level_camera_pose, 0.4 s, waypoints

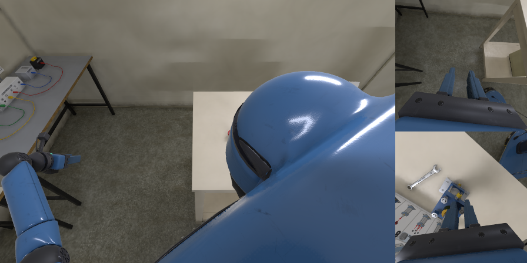R 515 707 493, 0 100 0, -70 0 -71, 18. L -521 669 381, 9 82 56, 99 0 -16, 30. Base. Head -48 52. Camera 876, 0 79 62, 100 0 0
R629677373500600500430500429018 L370667345509582556599500484030 B500500500 E500500

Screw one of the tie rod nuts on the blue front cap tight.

R628677374500600500430500429000
